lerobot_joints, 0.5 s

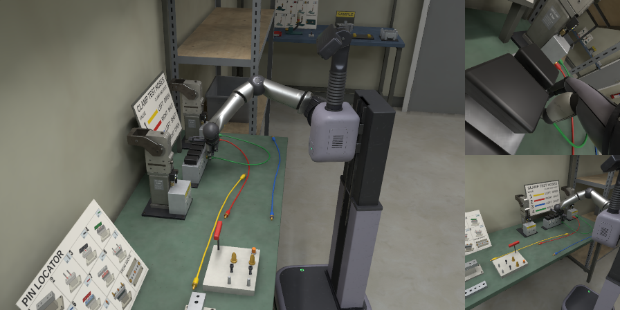R joints 111 25 44 84 94 89 -27, 531 -207 900, 6 -1 -100, -21 -98 0, 10, tips 11 27 104, 20 50 106, 6 50 106, -9 36 47. Torso joints 770. Base. Camera 548 1599 1893, -6 -88 -48, -100 6 1
{"j1.pos": 111.0, "j2.pos": 25.5, "j3.pos": 44.3, "j4.pos": 83.6, "j5.pos": 93.8, "j6.pos": 88.8, "j7.pos": -27.4, "grip.pos": 12, "thumb_x.pos": 11.1, "thumb_y.pos": 27.3, "thumb_z.pos": 104.0, "index_x.pos": 20.3, "index_y.pos": 49.6, "index_z.pos": 106.2, "middle_x.pos": 6.0, "middle_y.pos": 50.0, "middle_z.pos": 105.5, "ring_x.pos": -8.6, "ring_y.pos": 36.0, "ring_z.pos": 46.9, "t1.pos": 769.8, "forward.pos": 0.0, "left.pos": 0.0, "turn_left.pos": 0.0}

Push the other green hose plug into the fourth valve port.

{"j1.pos": 111.0, "j2.pos": 25.6, "j3.pos": 44.3, "j4.pos": 83.8, "j5.pos": 93.8, "j6.pos": 88.8, "j7.pos": -27.4, "grip.pos": 33, "thumb_x.pos": 11.9, "thumb_y.pos": 19.0, "thumb_z.pos": 103.9, "index_x.pos": 20.2, "index_y.pos": 59.0, "index_z.pos": 105.7, "middle_x.pos": 6.0, "middle_y.pos": 58.1, "middle_z.pos": 105.1, "ring_x.pos": -8.6, "ring_y.pos": 35.0, "ring_z.pos": 49.8, "t1.pos": 769.8, "forward.pos": -0.1, "left.pos": -0.1, "turn_left.pos": 0.0}
